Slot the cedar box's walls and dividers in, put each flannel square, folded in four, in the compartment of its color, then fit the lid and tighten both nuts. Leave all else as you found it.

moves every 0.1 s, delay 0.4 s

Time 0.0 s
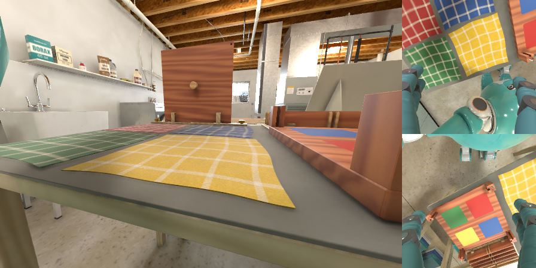C510 R552433252500600499424500565126t500425646i512574647m488574647e605412214 L488432320500600500576500435126t500575645i512426647m488426647e425411305 E540510

hold
R500498500 L500498500
R500494499e499494499 L499494499e499494499
R499488499e498487497 L499488499e499488498
R499482499e497482496 L500482499e499482497
R498477499501500499500e496479497 L500477500e500478495
R496471496502500498500e493474496 L499473500501500499500e501476494
R495471494502500498500e493474493 L499476499e500477495
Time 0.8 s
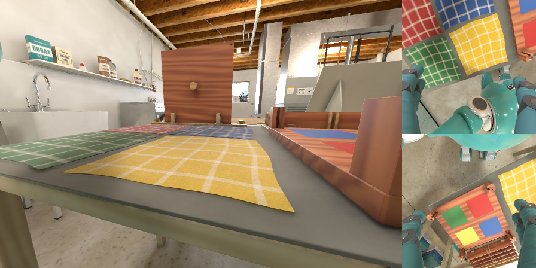C510 R551434248500600499424500565126t500425646i512574647m488574647e603413210 L487433317500600500576500435126t500575645i512426647m488426647e424412302 E540510

R494473493503500498500e494474492 L499478499e500477495
R494475493503500498500e494474491 L500480500e500477495
R494473492503500498500e492472490 L500479500e500477495
R493471491503500497500e490470489 L499478499e500477494
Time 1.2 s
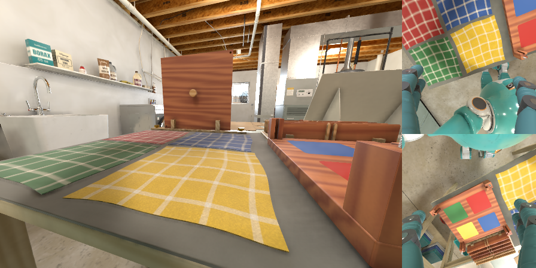C510 R547430249502600502423500564126t500425646i512574647m488574647e598410210 L484430318501600500576499435126t500575645i512426647m488426647e421409301 E540510

R492471491503500497500e491471489 L499479499e499476494
R491470490503500497500e490470488 L500479499e498475493
R491469489504500497500e489468486 L500479499501500500500e498474493
R488466486505500496500e486465482 L499478499e498473491
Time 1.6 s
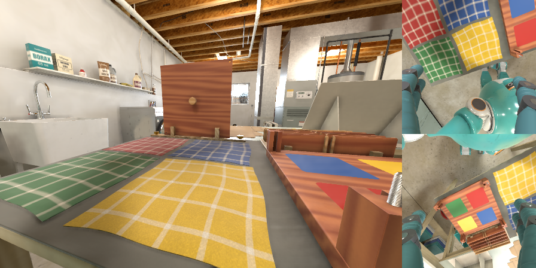C510 R541425249506600506424500564126t500425646i512574647m488574647e591405209 L480428321501600500576499435126t500575645i512426647m488426647e418407302 E540510

R486463483506500495500e483463479 L499477499e498472490
R485464481506500495500e482464478 L499479499e498472490
R483465480506500495500e481465477 L500480500500500499500e499472489
R482466478506500495500e479465475 L501481501e500473489
